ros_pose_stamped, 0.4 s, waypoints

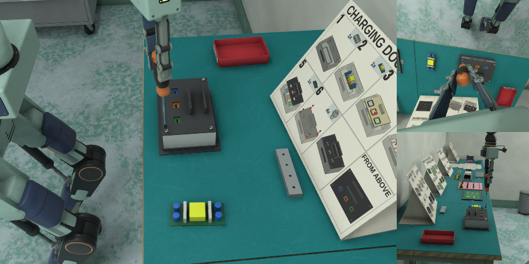R 411 -121 242, 0 -1 -100, -41 91 -1, 31. Base. Camera 435 -707 687, 6 67 -74, 100 -8 0
pose: {position: {x: 0.4113, y: -0.1209, z: 0.2419}, orientation: {x: -0.209, y: 0.978, z: -0.004, w: 0.001}}
gripper: {position: 0.0306}
base: {forward: 0.0000, left: 0.0000, turn_left: 0.000}

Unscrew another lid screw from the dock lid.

pose: {position: {x: 0.4121, y: -0.1231, z: 0.2377}, orientation: {x: -0.211, y: 0.977, z: -0.005, w: 0.001}}
gripper: {position: 0.0003}
base: {forward: 0.0002, left: 0.0000, turn_left: 0.000}
